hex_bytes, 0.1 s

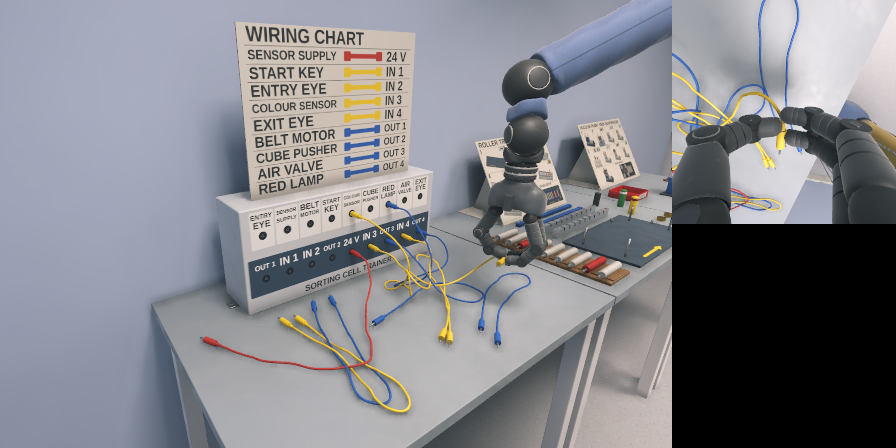R 360 379 767, -1 100 -2, 73 -1 -68, 0, tips 0 -14 158, 15 5 160, -15 12 160. Base. Camera 493, 0 36 93, 100 1 0

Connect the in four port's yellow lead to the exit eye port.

8277407C08087F7975FFE800800800800800800800800800800800800
